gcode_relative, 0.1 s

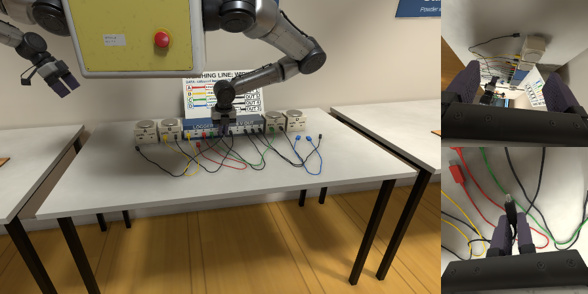R 246 -194 844, 18 4 -98, 18 -98 0, 12. L 223 384 1030, 8 -46 -88, 99 17 0, 94. Base. Camera -706 -210 1270, 88 3 -47, 2 -100 -2

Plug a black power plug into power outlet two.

T1 G91 G1 X-0.1 Y-13.8 Z-1.7 A0.0 B0.0 C0.0 S0.4
